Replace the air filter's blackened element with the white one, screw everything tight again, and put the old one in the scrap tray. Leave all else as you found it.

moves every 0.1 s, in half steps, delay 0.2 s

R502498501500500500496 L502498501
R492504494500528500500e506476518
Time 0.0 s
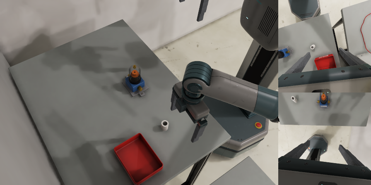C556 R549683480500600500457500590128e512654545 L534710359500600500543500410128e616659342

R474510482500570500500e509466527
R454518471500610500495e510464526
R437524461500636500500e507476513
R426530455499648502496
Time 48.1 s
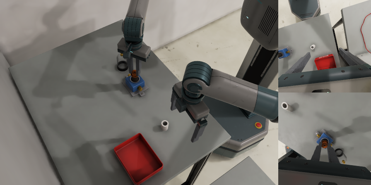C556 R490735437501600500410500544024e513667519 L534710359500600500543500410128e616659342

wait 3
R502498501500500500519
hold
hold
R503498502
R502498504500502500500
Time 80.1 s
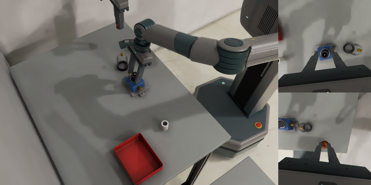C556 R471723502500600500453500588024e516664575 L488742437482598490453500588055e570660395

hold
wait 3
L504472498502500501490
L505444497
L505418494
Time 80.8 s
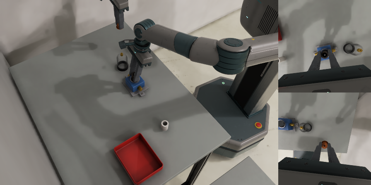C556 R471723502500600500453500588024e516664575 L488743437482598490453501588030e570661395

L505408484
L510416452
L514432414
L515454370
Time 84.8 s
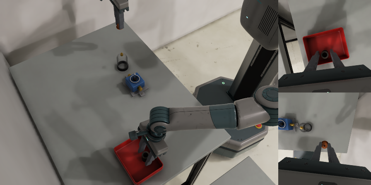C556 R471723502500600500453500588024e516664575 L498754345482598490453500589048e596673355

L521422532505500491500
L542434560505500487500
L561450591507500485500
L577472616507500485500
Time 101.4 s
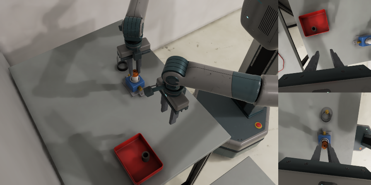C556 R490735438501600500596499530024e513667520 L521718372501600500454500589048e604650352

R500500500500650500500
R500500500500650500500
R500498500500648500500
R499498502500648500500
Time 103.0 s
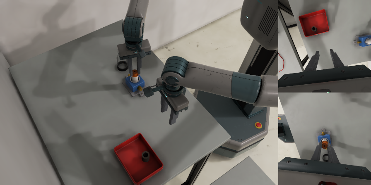C556 R490735437500600500402500482024e513661519 L521718371501600500454500589048e604650352

hold
hold
R503498502500500500500
hold
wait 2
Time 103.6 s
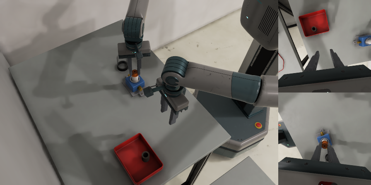C556 R490735437500600500400500490024e513661519 L521718371501600500454500589048e604650352

R502498504500500500519
hold
hold
hold
R502498501500492500500
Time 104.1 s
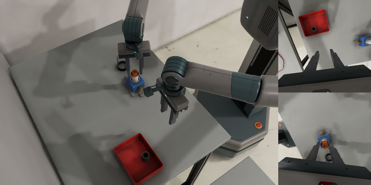C556 R490735437500600500400500491043e513661519 L521718372501600500454500589048e604650352

R499496502499452502500
R497494500499408502500
R496494502499374502500
R499496502500360500500
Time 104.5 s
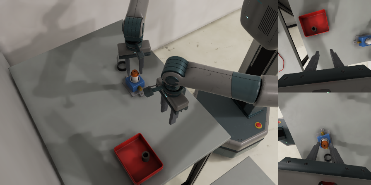C556 R489735437500600500403500478043e513661519 L521718371501600500454500589048e604650352

R502498501500354500500
R503498502500352500500
R503500502499352502500
R503500502499352502500
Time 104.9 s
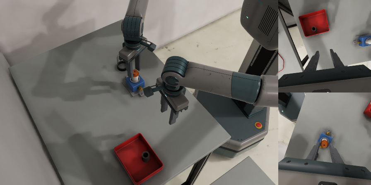C556 R489735437500600500437500422043e513663519 L521718372501600500454500589048e604650352

R503498502499352502500
R503498502500352500500
R502498501500352500500
R502498501500352500500
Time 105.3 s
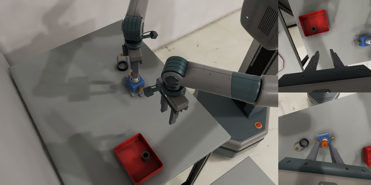C556 R489735437500600499526499403043e513665520 L521718372501600500454500589048e604650352

R503498500500352500500
R502498501500352500500
R503498502500352500500
R503498502500352500500
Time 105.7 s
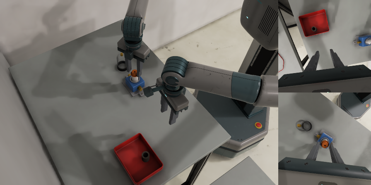C556 R489735437500600500584500445043e513666520 L521718371501600500454500589048e604650352

R503498502500352500500e502500494
R503498502500352500500
R503498502500352500500
R503498502500352500500
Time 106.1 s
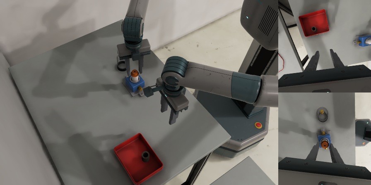C556 R489735437500600500594500535043e513667519 L521718372501600500454500589048e604650352

R502498501500352500500
R502498501500352500500
R502498501500352500500
R503498502500358500500
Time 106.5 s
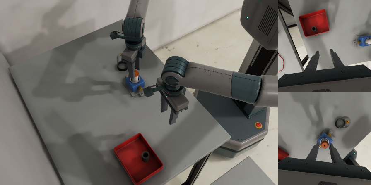C556 R489735437500600500537500593043e513667519 L521718372501600500454500589048e604650352

R503498502500384500500
R502500501500416500471
R502500501500452500500
R502500501500476500500
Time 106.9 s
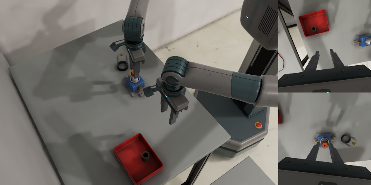C556 R490735437500600500464500593041e513668520 L521718372501600500454500589048e604650352

hold
R503500500500506500500
R503500500500548500500
R503500500500594500500
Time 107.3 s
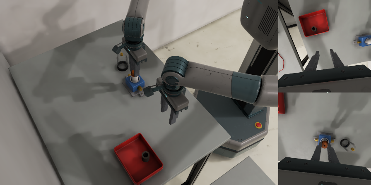C556 R489735437500600500450500587024e513669519 L521718372501600500454500589048e604650352

R503498500500630500500
R503498500500646500500
R502498501500652500500
R503498502500654500500
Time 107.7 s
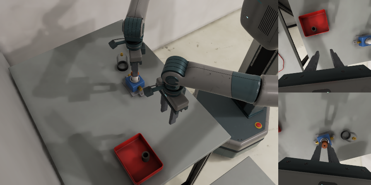C556 R489735437500600501497499600024e513668519 L521718372501600500454500589048e604650352

R502498501499654502500e501494498
R502498501499654502500
R502498501500652500500
R502500501500652500500
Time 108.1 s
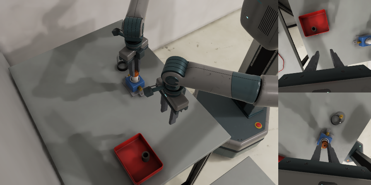C556 R490735437500600500574499567024e513668519 L521718372501600500454500589048e604650352

R502500501500652500500
R502500501500654500500
R500500500500654500500
R500500500499654502500
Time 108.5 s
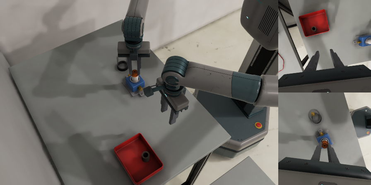C556 R490735437500600500599500488024e513667520 L521718372501600500454500589048e604650352

R500500500499652502500e501494493
R500500500500652500500
R499500502500652500500
R499500502500652500500
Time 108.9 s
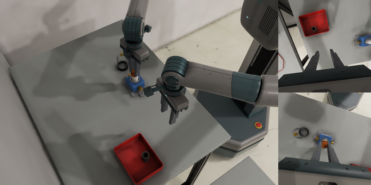C556 R490735437500600500556500417024e513666520 L521718372501600500454500589048e604650352

R499500502500652500500
R499500502502654501500
R499500502502654501500e505488491
R502500501502654501500
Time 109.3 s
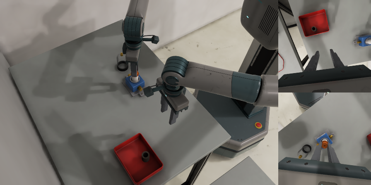C556 R490735437500600500474500403024e513665520 L521718372501600500454500589048e604650352

R502500501502652501500
R502500501502644501500
R502500501500604500500
R502500501500560500500
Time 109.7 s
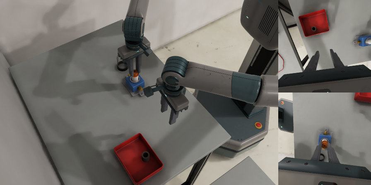C556 R490735437500600500410500457024e513662519 L521718372501600500454500589048e604650352

hold
hold
hold
hold
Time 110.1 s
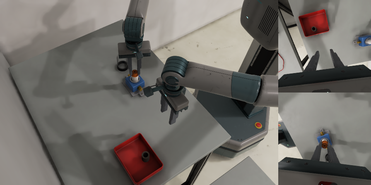C556 R490735437500600500400500491024e513661519 L521718372501600500454500589048e604650352

R502500501500498500519
hold
hold
hold
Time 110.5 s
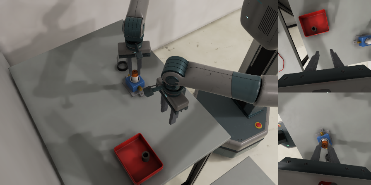C556 R490735437500600500400500492041e513661519 L521718372501600500454500589048e604650352

R500496503500474500500
R500496503500430500500
R502498504500388500500
R502500504500364500500
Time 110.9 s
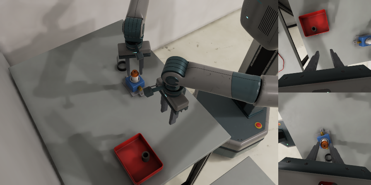C556 R489735437500600500401500485043e513661519 L521718371501600500454500589048e604650352

R502500504500356500500
R502498501500354500500
R502498501499352502500
R502498501498352499500
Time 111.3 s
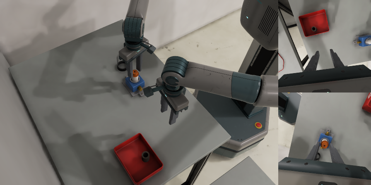C556 R489735437500600500429500429043e513663519 L521718371501600500454500589048e604650352

R502498501498352499500
R502498501500352500500
R502500501499350502500
R502498501499350502500
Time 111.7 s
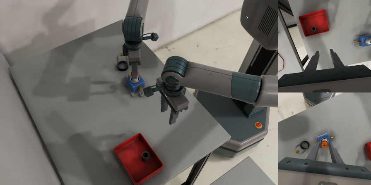C556 R489735437500600500515500401043e513665520 L521718372501600500454500589048e604650352

R502498501500352500500
R503498502500352500500
R504498501500352500500e502502491
R503498500500352500500
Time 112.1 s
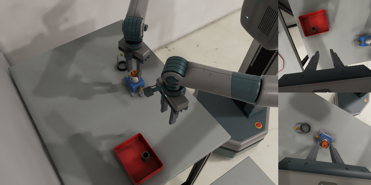C556 R489735437500600500584500445043e513667520 L521718372501600500454500589048e604650352

R502496501500352500500
R502498501500352500500
R500498503500350500500
R500498503500350500500
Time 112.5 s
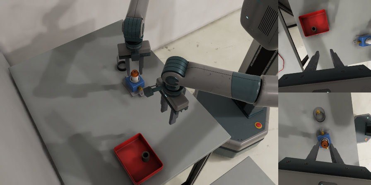C556 R490735437500600500597500525043e513667519 L521718372501600500454500589048e604650352

R500496503500352500500
R500498503500352500500
R500498503500352500500
R502500501500352500500
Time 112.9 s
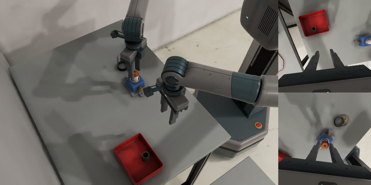C556 R489735437500600500555500584043e513668519 L521718372501600500454500589048e604650352

R503500502500368500500
R503500502500398500500
R503498502500434500471
R500498503500466500500
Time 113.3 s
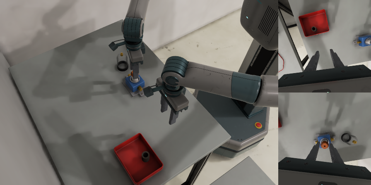C556 R489735437500600500469500595043e513669519 L521718372501600500454500589048e604650352

hold
hold
R502498501500524500500
R503498502500570500500
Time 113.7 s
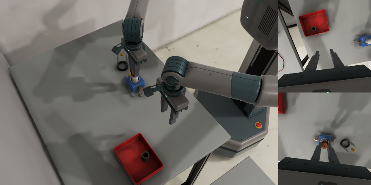C556 R489735437500600500450500586024e513669519 L521718372501600500454500589048e604650352

R503498502500614500500
R503498502500640500500
R503498502500648500500e501496493
R503498502500652500500
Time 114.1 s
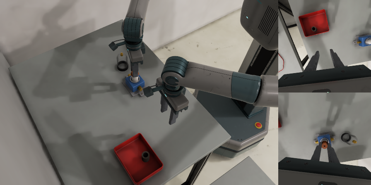C556 R489735437500600500487500599024e513669519 L521718372501600500454500589048e604650352

R503498500500652500500
R503496500500652500500
R503496500500652500500
R503496500500652500500
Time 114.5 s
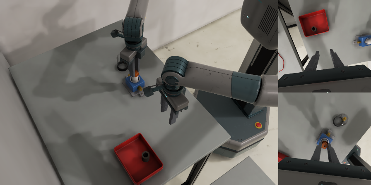C556 R489736438500600500558500582024e512668520 L521718372501600500454500589048e604649352

R501496498500652500500e503490492
R501498498500652500500
R501498498500654500500
R501498498500654500500
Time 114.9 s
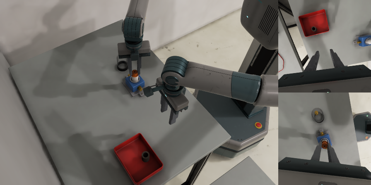C556 R490736438500600500600500500024e513668520 L521718372501600500454500589048e604650352

R501498498499654502500
R500498500499652502500
R502498501499652502500
R502498501499652502500
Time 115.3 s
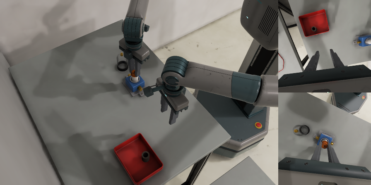C556 R490736437500600500565500424024e513666520 L521718372501600500454500589048e604650352

R499498502500652500500
R499498502500652500500
R499498502500654500500
R499498502502654501500
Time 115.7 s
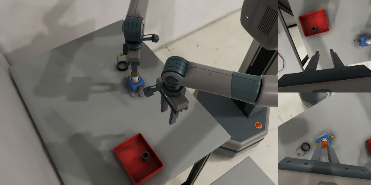C556 R490736437500600500485500401024e513665520 L521718372501600500454500589048e604650352

R500498503502654501500e504486488
R499498502502652501500
R500498503500626500500
R500498503500582500500
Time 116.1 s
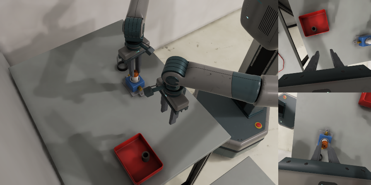C556 R490736437500600500415500447024e513664520 L521718372501600500454500589048e604650352

hold
hold
hold
hold
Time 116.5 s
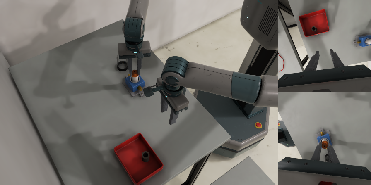C556 R490736437500600500401500490024e513662519 L521718371501600500454500589048e604650352

R500498503500500500519
hold
hold
hold
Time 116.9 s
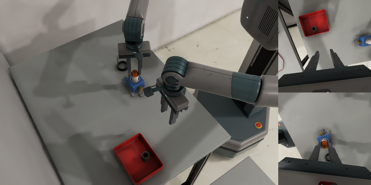C556 R489736437500600500400500490043e513662519 L521718371501600500454500589048e604650352

R502498501500492500500
R502498501500454500500
R502498501500408500500
R502498501500374500500
R502498504500358500500
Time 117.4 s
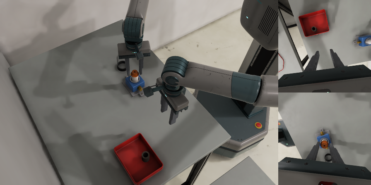C556 R489736437500600500401500484043e513662519 L521718372501600500454500589048e604650352

R502498504500354500500
R500498503499352502500
R502498501499352502500
R502498501500352500500
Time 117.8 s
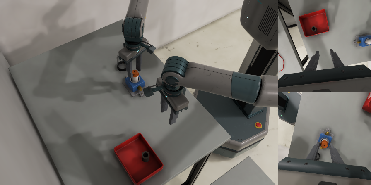C556 R489736437500600500438500422043e513664520 L521718371501600500454500589048e604650352

R503498500500352500500
R502500501500352500500
R502500501500352500500
R503498502500352500500
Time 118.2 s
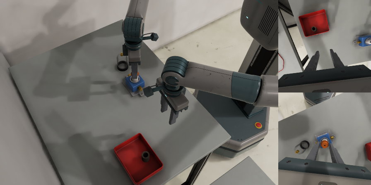C556 R489736437500600500516500401043e513665520 L521718372501600500454500589048e604650352

R504498501500352500500
R504498501500352500500
R502498501500352500500
R502498501500352500500
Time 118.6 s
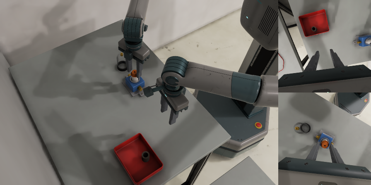C556 R489736437500600500584500446043e513667520 L521718372501600500454500589048e604650352

R502498501500352500500e502502494
R503498502500352500500
R502498504500352500500
R500498503500352500500
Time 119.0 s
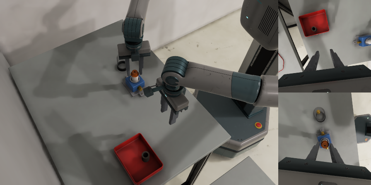C556 R489736437500600500597500525043e513668519 L521718372501600500454500589048e604650352

R500498503500352500500
R502498501500352500500
R502498501501352498500
R502498501501358498500
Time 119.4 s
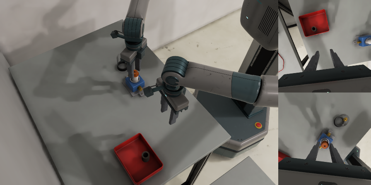C556 R489736437500600500555500583043e513668520 L521718372501600500454500589048e604650352

R502498501500382500500
R502500501500414500471
R503500502500452500500
R503498502500478500500
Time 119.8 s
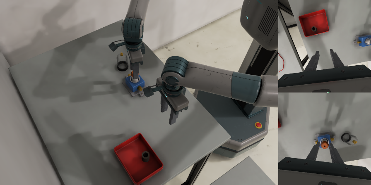C556 R489736437500600500469500595043e513669519 L521718371501600500454500589048e604650352

hold
R503498502500506500500
R503498502500546500500
R503498502500594500500
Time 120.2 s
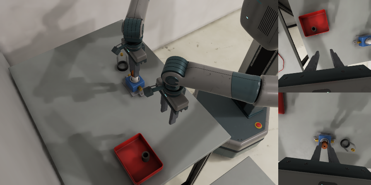C556 R489736437500600501450500587024e513669519 L521718372501600500454500589048e604650352

R503498502500630500500
R503496502500646500500
R503496502500650500500
R504496501500652500500e502490494
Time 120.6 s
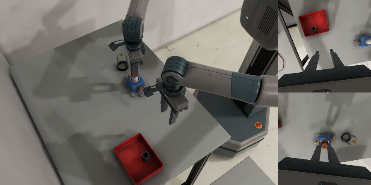C556 R489736437500600500488500599024e513669519 L521718372501600500454500589048e604650352

R503496500500652500500
R504498498500652500500
R501498498500652500500
R501498498500652500500
